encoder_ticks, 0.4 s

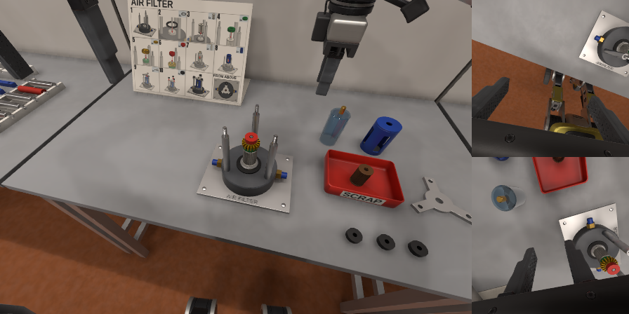R joints 99 28 -83 79 -84 103 -26, 505 -137 216, -1 0 -100, -98 21 1, 40. L joints -16 133 43 114 -44 89 -134, 331 230 314, 0 0 -100, 0 -100 0, 110. Torso joints 409. Base. Head 5 50. Camera 117 7 428, 64 6 -77, 9 -100 0
3179,2368,1101,2945,1097,3218,1755,40,1867,3566,2534,3349,1544,3056,529,110,409,0,0,2048,2104,2617

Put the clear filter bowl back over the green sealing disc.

3174,2381,1103,2908,1081,3223,1517,40,1867,3566,2534,3349,1544,3056,529,110,409,0,0,2048,2104,2616
